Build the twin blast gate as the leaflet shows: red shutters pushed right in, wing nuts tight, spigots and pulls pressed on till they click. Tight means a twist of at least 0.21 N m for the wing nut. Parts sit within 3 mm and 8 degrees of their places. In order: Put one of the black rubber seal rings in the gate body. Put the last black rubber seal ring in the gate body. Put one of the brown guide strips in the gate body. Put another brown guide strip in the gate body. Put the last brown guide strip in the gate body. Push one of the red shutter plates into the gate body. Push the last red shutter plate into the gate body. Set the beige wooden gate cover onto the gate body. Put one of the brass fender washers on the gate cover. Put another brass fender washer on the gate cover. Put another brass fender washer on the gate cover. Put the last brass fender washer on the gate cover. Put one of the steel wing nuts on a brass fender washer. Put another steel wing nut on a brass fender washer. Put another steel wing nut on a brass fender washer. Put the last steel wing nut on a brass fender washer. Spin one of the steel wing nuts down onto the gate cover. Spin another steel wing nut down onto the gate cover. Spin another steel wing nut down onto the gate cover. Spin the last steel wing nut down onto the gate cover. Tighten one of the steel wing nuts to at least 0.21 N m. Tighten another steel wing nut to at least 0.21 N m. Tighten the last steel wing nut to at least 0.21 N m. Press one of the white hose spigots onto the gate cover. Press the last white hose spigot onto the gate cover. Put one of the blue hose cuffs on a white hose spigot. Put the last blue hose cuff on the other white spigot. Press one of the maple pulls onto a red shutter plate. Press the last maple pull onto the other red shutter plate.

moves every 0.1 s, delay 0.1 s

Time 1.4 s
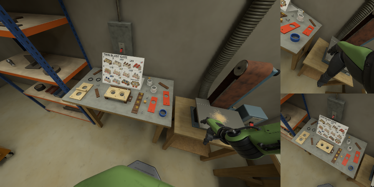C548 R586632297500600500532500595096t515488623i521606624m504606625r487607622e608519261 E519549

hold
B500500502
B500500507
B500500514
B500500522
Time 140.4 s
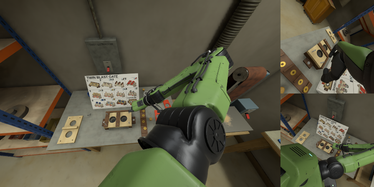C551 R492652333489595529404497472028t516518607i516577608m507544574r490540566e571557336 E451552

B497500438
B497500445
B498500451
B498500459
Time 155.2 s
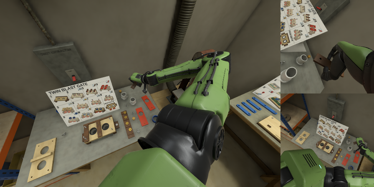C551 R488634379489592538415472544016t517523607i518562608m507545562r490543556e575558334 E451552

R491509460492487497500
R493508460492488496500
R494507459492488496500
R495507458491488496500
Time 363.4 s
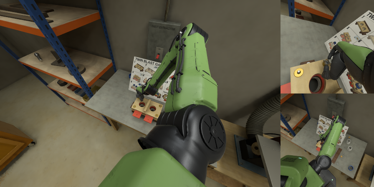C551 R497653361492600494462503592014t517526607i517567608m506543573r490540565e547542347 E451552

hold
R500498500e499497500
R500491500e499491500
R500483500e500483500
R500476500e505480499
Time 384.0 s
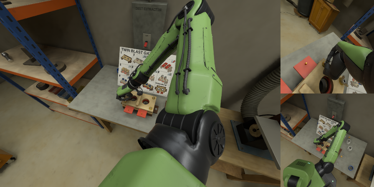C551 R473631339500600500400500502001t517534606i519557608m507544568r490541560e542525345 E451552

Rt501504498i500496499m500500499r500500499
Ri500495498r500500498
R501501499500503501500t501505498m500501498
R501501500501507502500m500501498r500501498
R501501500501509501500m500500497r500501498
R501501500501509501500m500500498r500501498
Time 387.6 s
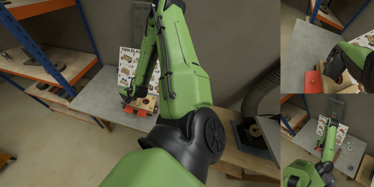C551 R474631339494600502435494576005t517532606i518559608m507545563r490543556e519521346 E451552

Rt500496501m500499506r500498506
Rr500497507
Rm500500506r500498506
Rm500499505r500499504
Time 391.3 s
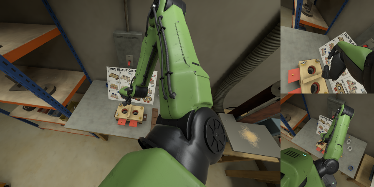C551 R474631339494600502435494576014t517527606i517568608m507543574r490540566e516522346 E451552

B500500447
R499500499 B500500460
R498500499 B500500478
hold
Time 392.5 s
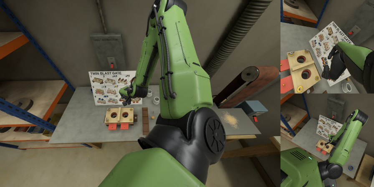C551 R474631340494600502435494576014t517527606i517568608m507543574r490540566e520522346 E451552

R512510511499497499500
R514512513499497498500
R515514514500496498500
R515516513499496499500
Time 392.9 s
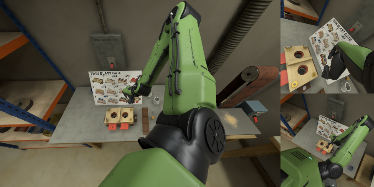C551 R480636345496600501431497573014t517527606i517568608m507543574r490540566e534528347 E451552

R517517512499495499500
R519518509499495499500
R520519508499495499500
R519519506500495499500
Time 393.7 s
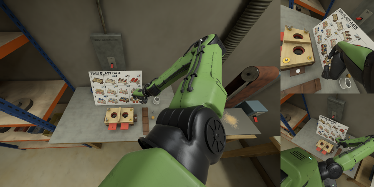C551 R496652352499600499420500561014t517527606i517568608m507543574r490540566e564548341 E451552

R520519500499495500500
R520519499500495499500
R519518497500495499500
R520518496500495500500
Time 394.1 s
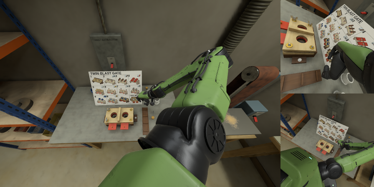C551 R504660352499600498416501554014t517527606i517568608m507543574r490540566e573557335 E451552

R521518496501495500500
R522518496501495500500
R523518495500495500500
R522518494500495500500
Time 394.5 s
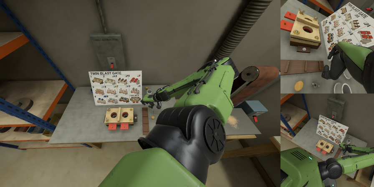C551 R513668350499600498412500548014t517527606i517568608m507543574r490540566e580564328 E451552

R521516493501496500500
R520515494501496500500
R519513495501497500500
R515510496501498500500
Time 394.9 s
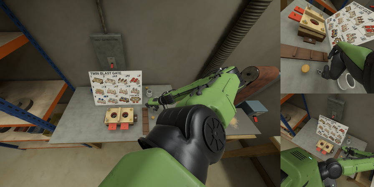C551 R522675348499600500409499542014t517527606i517568608m507543574r490540566e586569322 E451552

R510506496501498500500
R505503498
hold
R500500500
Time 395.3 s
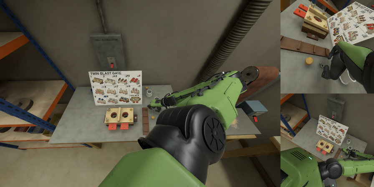C551 R526678347499600501408499540014t517527606i517568608m507543574r490540566e588571318 E451552

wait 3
R500501500
R500503500
R500504500
hold
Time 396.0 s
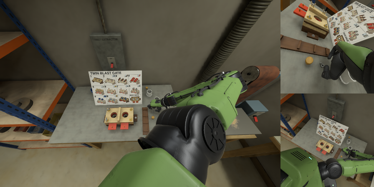C551 R526678347499600501408499540014t517527606i517568608m507543574r490540566e588571318 E451552

hold
hold
R499501499
R499506499e500506501
R500513500e500513501
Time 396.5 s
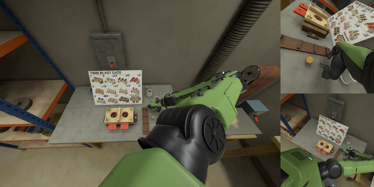C551 R526678347499600501408499540014t517527606i517568608m507543574r490540566e588571318 E451552

R500519500e500519500
R499519500e500519501
R499513500e499513501
hold
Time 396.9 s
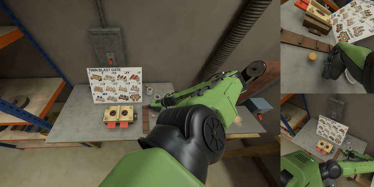C551 R526678346499600500408499540014t517527606i517568608m507543574r490540566e588571318 E451552

hold
hold
hold
hold
Rt500505501i500494500
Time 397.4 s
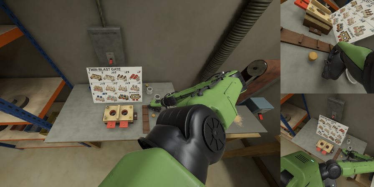C551 R526678347499600500408499540014t517527606i517568608m507543574r490540566e588571318 E451552

hold
Rt500504500
Rt500502500i501494500
Ri501494500
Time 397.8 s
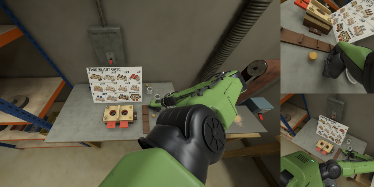C551 R526678347499600500408499540007t517531607i518562608m507543574r490540566e588571318 E451552

Rt500502500i501494500
Rt500503500i500494500
Rt500501499i500499499
Rt501501499i501497498m500500499r500500499
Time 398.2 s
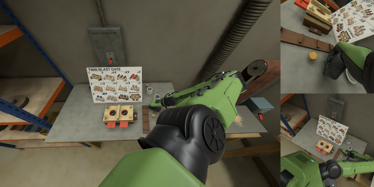C551 R526678347499600500408499540002t517533607i518556609m507543574r490540566e588571318 E451552

Rt501504497i501495496m500500497r500500497
hold
Rt500504498i501494497m500500497r500500497
Rm500500497r500500497
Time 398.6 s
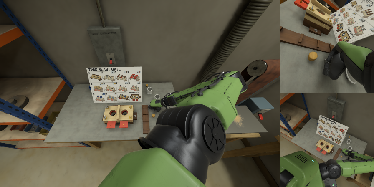C551 R526678347499600500408499540002t518533606i518557608m507543572r490540563e588571318 E451552

Rm500500497
Rm500500497r500500497
hold
Rm500500497r500501497
hold
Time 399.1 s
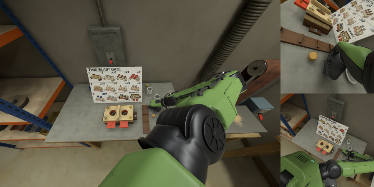C551 R526678347499600500408499540001t518534606i519557608m507543568r490540560e588571318 E451552

Rm500500497r500501498
hold
Rm500501498r500501499
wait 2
R500498500
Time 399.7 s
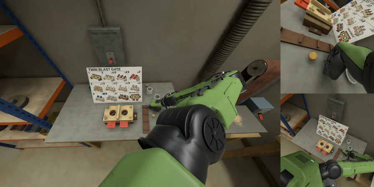C551 R526678347499600500408499540002t518534606i519557608m507544564r490542557e588571318 E451552

R500491500e500492500
R500484500e500484500
R500480500e500480500
R500481499e500481500
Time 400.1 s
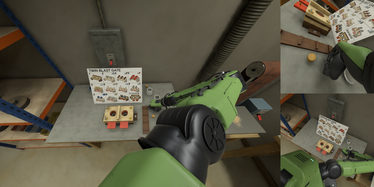C551 R526678347499600500408499540002t518534606i519556609m507544563r490542556e588571318 E451552

R500488499e500488500
hold
hold
hold
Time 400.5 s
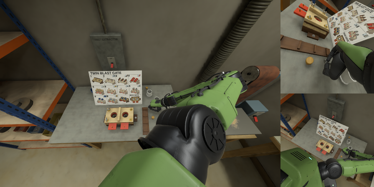C551 R526678347499600501408499540002t518534606i519556609m507544563r490542556e588571318 E451552

hold
R499499500
R496497501500499500500
R493494502500497500500
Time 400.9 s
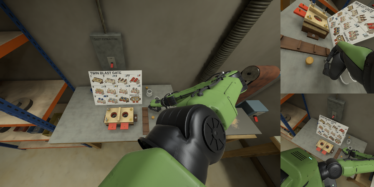C551 R526678347499600500408499540002t518534606i519556609m507544563r490542556e588571318 E451552

R488491502500496500500
R484489502500495500500
R480486502500493500500
R478484502500492500500
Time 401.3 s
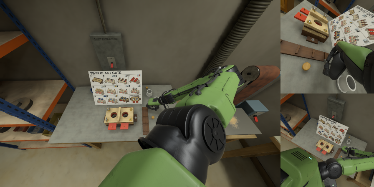C551 R522674347499600501406499535002t518534606i519556609m507544563r490542556e585568322 E451552

R477483501500493500500
R478483500500493500500
R478483501500493500500
R478483501500494500500
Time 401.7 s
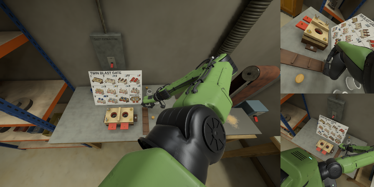C551 R511666348499600500403499523002t518534606i519556609m507544563r490542556e578561330 E451552

R478483501500494500500
R478483500500493500500
R478483499500494500500
R478483497500494500500
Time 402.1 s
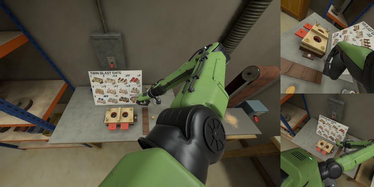C551 R502659348500600500401500513002t518534606i519556609m507544563r490542556e570554337 E451552

R479483497500494501500
R480483497500494501500
R481484497499495500500
R481483496500495500500
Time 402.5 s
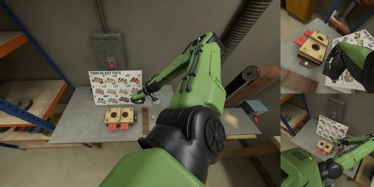C551 R493652347499600500400499505002t518534606i519556609m507544563r490542556e563547342 E451552

R480482496500495500500
R481481496500495500500
R483482496500495500500
R485484496500496500500t498503498m500501499r500501499
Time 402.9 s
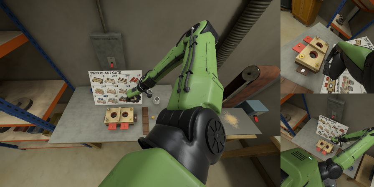C551 R485644345500600500400500498002t518534606i519556609m507544563r490542556e554539345 E451552

R489487497500497500500
R492491497500498500500
R496495498
R499498499
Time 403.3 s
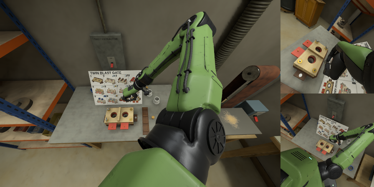C551 R480639344500600500400500493002t517534606i519557609m507545563r490543556e549534345 E451552

hold
hold
R500501500
R500507500e499507500
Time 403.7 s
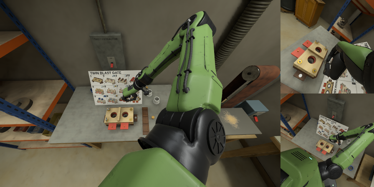C551 R480639344500600500400500493002t517534606i519557609m507545563r490543556e548533345 E451552

R500515500e499515500
R499523500e499520500
R499528500e499523500
R499528500e499524500
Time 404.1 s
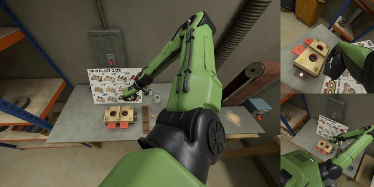C551 R480640344500600500400500494002t517534606i519557609m507545563r490543556e549532346 E451552

R498526500e500523500
R497525500e499522500
R497524500e499522500
R497523500e499521500
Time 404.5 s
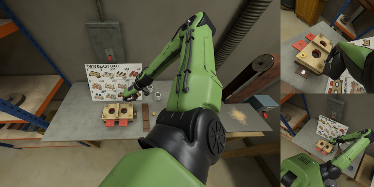C551 R481640344500600500400500494002t517534606i519557609m507545563r490543556e549533346 E451552

R497518500t501503499i501493496e499520500
R497510500e499511500
hold
hold
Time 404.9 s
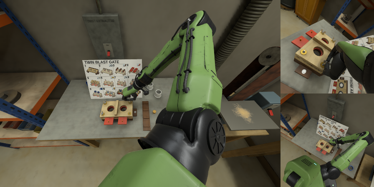C551 R480639344500600500400500494002t517533607i518556609m507545563r490543556e548533345 E451552

R501500499
hold
hold
R500500499
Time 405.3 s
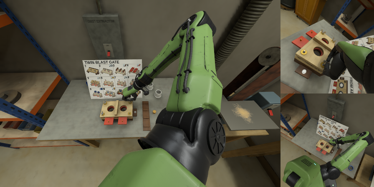C551 R480639344500600500400500493003t518533607i518556609m507545562r490543556e548533345 E451552

R499499497
hold
R500500499
hold
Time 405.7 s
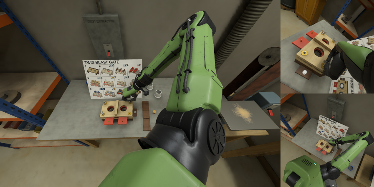C551 R480639343500600500400500493003t518533607i518556609m507545562r490543556e548533346 E451552

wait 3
R500502499
R500505499
R500505500
hold
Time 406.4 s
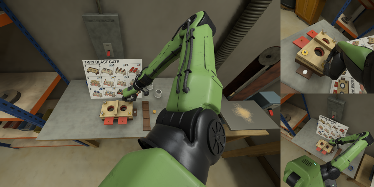C551 R480639343500600500400500494003t518533607i518556609m507545562r490543556e549534346 E451552

hold
hold
R499499499
R499498499
hold
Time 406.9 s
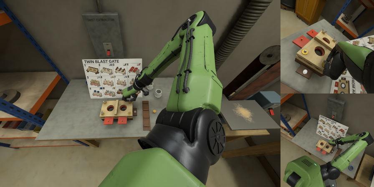C551 R480639343500600500400500494003t518533607i518556609m507545562r490543556e548533346 E451552

hold
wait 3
R499501500
R499505500
R500506500
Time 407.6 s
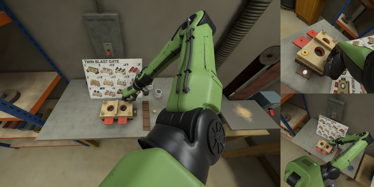C551 R479639343500600500400500494003t518533607i518556609m507545562r490543556e548533345 E451552

R500504500t499504497
hold
hold
hold
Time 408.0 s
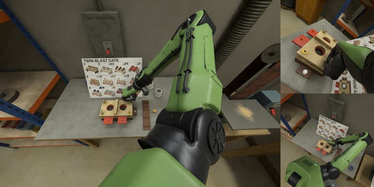C551 R479639343500600500400500494002t517533607i518556609m507545562r490543556e548533345 E451552

R500500499500504501500
R500500499499508501500
R500501499500509501500
R500501500501509501500
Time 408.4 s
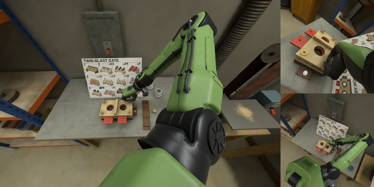C551 R479639343499600499400499501002t517533607i518556609m507545562r490543556e549534345 E451552

R500500500502509501500
R500500500502510500500
R500500500501510499500
R500500500500509499500
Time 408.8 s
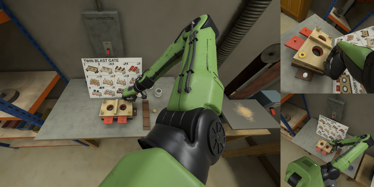C551 R479639344498600502401498513002t516533607i518556609m507545562r490543556e552535345 E451552

R500500501499509499500
R500500501498510499500
R500500501499510499500
R500500501499510499500
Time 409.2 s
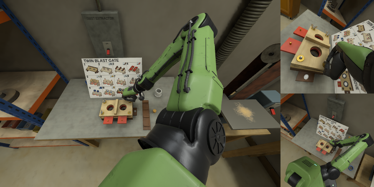C551 R480639344499600501404499526002t516533607i518556609m507545562r490543556e550535345 E451552

R500500501499510499500t501504498
R500500501499509499500i501494497m500499501r500500501
R500500501499509499500t500503498m500499502r500499502
R500500500499509499500i501495498m500499503r500499503
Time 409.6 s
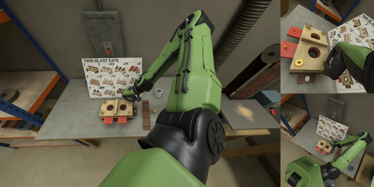C551 R480639344501600499409501541002t517533607i518556608m507545563r490543556e547533346 E451552

R499500500500510499500t500502499m500499503
R500500500500510499500m500500503r500499502
R500500500500509500500
R500500500500509500500
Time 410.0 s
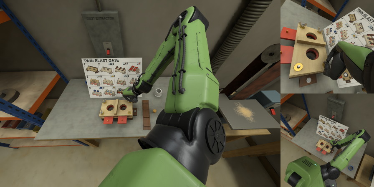C551 R480639344502600499416502554002t516533607i519556609m507544567r490542559e541531347 E451552

R500500500501509500500
R500500500501509500500
R500500500501510500500
R500500500501509501500
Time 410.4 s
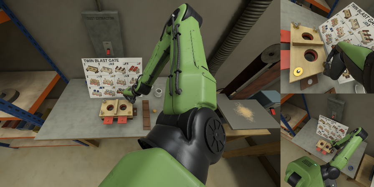C551 R480639344501600499423502563002t516533607i519556609m507544567r490541559e536529347 E451552

hold
R500500500500502500500
Rt502503498r500500501
hold
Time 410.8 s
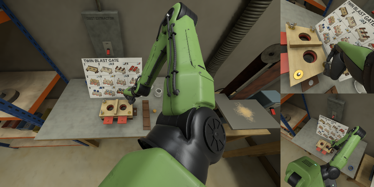C551 R480639344501600500428500570002t516533607i519556609m507544567r490541559e531528348 E451552

Rt501502498i500497498
Rt500501499i500499499
Rt500499500i500501500r500500499
Rt500497500i500502500
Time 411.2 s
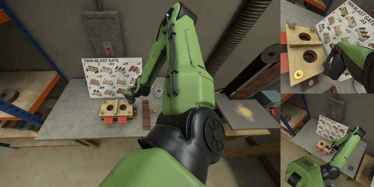C551 R480639344501600500428500570002t516533607i518556609m507544567r490541560e531528348 E451552

Rt500495502i500504500
R500500500t500494500i499509500m500500501r500500501
Rt500495499i499510499m500499504r500499504
Rt501498498i499507499m500499505r500499505
R500500500m499500505r500499505
